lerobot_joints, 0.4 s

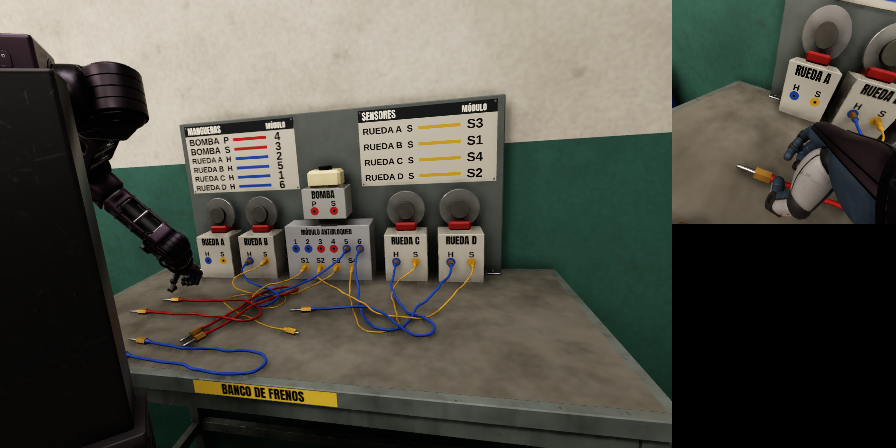R joints 72 -22 147 109 8 -68 -94, 407 -215 44, 31 33 -89, 73 -69 -1, 14, tips 14 21 90, 14 58 91, 5 37 63, -8 34 55, -18 33 50. Torso joints 884. Base. Camera -688 -199 423, 88 -41 -22, -44 -90 -7
{"j1.pos": 71.9, "j2.pos": -21.7, "j3.pos": 146.7, "j4.pos": 108.7, "j5.pos": 7.8, "j6.pos": -68.5, "j7.pos": -94.1, "grip.pos": 17, "thumb_x.pos": 14.4, "thumb_y.pos": 21.0, "thumb_z.pos": 90.4, "index_x.pos": 14.4, "index_y.pos": 57.6, "index_z.pos": 91.4, "middle_x.pos": 5.0, "middle_y.pos": 36.6, "middle_z.pos": 62.5, "ring_x.pos": -8.1, "ring_y.pos": 33.7, "ring_z.pos": 55.5, "little_x.pos": -18.2, "little_y.pos": 32.6, "little_z.pos": 50.1, "t1.pos": 884.3, "forward.pos": 0.0, "left.pos": 0.0, "turn_left.pos": 0.0}

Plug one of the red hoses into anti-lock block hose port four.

{"j1.pos": 70.9, "j2.pos": -21.4, "j3.pos": 146.6, "j4.pos": 107.5, "j5.pos": 7.6, "j6.pos": -69.1, "j7.pos": -95.4, "grip.pos": 17, "thumb_x.pos": 14.5, "thumb_y.pos": 20.8, "thumb_z.pos": 90.4, "index_x.pos": 14.4, "index_y.pos": 58.2, "index_z.pos": 91.4, "middle_x.pos": 5.1, "middle_y.pos": 36.7, "middle_z.pos": 62.0, "ring_x.pos": -8.1, "ring_y.pos": 33.8, "ring_z.pos": 55.6, "little_x.pos": -18.1, "little_y.pos": 32.5, "little_z.pos": 50.0, "t1.pos": 885.3, "forward.pos": 0.0, "left.pos": 0.0, "turn_left.pos": 0.0}
